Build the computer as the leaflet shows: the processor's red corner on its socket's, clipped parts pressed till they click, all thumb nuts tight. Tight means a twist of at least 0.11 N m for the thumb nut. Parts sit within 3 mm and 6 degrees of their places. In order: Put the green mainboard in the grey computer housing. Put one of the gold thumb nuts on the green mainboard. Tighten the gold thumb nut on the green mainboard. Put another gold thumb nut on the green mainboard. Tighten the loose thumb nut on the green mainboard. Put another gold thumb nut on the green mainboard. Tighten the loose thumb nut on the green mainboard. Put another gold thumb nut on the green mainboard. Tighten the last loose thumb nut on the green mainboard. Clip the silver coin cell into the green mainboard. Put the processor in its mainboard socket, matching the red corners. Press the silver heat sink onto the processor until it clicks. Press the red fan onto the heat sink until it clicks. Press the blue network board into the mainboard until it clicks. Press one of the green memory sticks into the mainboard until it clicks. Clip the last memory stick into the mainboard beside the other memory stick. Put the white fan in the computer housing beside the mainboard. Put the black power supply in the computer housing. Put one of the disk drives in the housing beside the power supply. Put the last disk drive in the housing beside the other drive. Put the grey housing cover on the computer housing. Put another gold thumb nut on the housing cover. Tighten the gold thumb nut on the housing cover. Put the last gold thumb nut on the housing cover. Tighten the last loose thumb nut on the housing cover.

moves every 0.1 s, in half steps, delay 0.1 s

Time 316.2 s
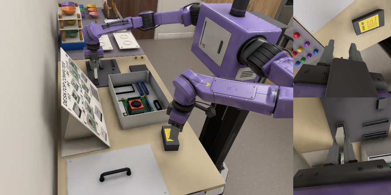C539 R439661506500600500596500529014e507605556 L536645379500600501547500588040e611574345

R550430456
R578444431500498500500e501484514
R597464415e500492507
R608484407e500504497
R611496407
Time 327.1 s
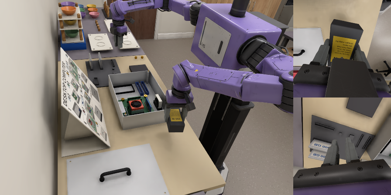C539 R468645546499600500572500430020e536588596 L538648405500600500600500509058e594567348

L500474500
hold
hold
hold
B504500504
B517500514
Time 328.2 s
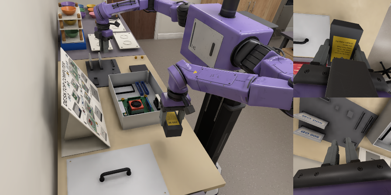C539 R442645522500600500580500439020e502588578 L529646390500600500598500521058e593567340

B510499501
B501499486
B499499471
R501500504 B499499455
R494504502 L492500499 B500499441
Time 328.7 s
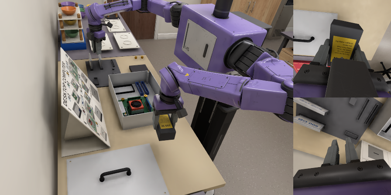C539 R442644526499600500577501436020e507588583 L524645391499600500599501517058e581567339

L494498502500502497500 B500499432
B500499430
R506498505 B500499433
R504498502 L503496500 B500499443
B500499457
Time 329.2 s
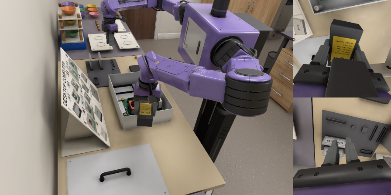C539 R459645560499600500560500420020e536588599 L506645409500600499600500493058e550566344

B500499475
R499498496 L502498496501498502500
R499498496
hold
hold
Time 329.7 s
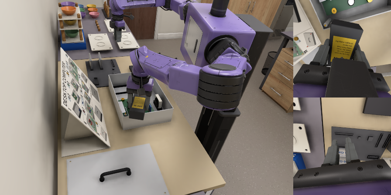C539 R464645567499600500555500416020e541588601 L502645414500600500599500487058e545567346

hold
hold
hold
hold
L495500521500506500500 B500500500
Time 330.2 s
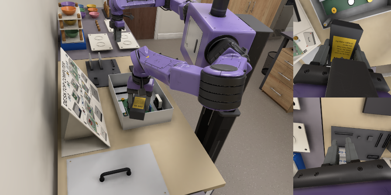C539 R464645567499600500555500416020e541588601 L502645414500600500599500487058e545567346

L488502545500514500500
L477506581500526500500
L467510608500536500500e397480580
L462512629500548500500e386490598
L462514639501556502500e389502610
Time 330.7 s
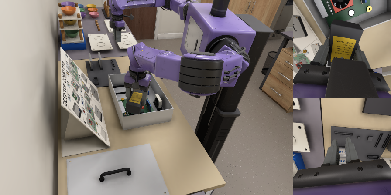C539 R464645567499600500555500416020e541588601 L497647429500600499595499470058e529563357

L464514642501562502500e398512616
L464514642503564500500e411522619
L464514642503566500500e422530621
L462514641503568500500e433536623
L462514641501566502500e444538624
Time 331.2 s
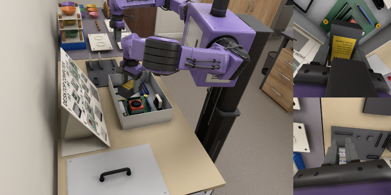C539 R464645567499600500555500416020e541588601 L489651457500600499573499431058e510567382

L462514641501564502500e454546624
L463522640503560500500
L465536632503554500500
L470560608501544502500
L477580581501532502500e492572585
